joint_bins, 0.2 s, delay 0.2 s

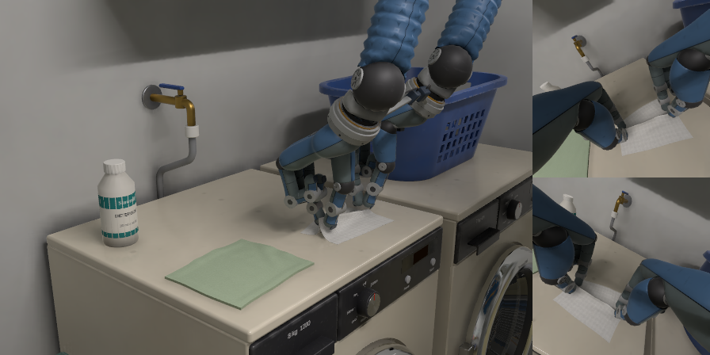R joints 115 -10 41 100 57 42 -47, 625 149 41, -2 14 -99, 100 6 -1, 0, tips 26 63 198, 31 84 201, 11 70 112, -18 65 100. L joints 125 -11 -17 122 -33 40 46, 619 297 41, 0 -14 -99, -100 -5 1, 0, tips 26 -62 197, 30 -88 199, 11 -71 107, -19 -67 95. Torso joints 331. Camera -44 1208 473, 63 -71 -30, -75 -66 -1

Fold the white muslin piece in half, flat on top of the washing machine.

128 128 128 128 128 128 128 0 128 128 128 128 128 128 128 128 128 128 128 128 128 128 128 128 128 128 128 0 128 128 128 128 128 128 128 128 128 128 128 128 128
